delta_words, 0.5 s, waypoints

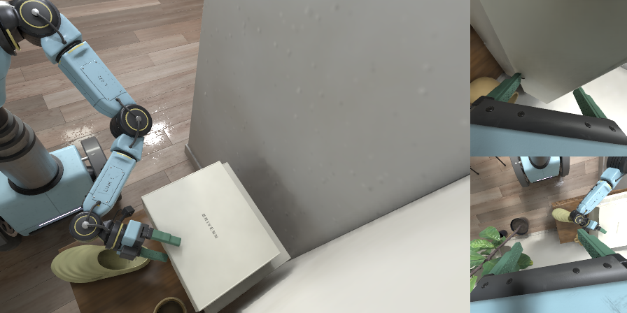R -386 362 159, 0 100 0, 84 0 55, 110. L -18 761 155, 96 23 -16, 26 -95 17, 104. Camera 1531, 18 84 51, 98 -20 0

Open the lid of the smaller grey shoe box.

R right 0 L left 5 up 46 near 3 tipaway 0 close 1
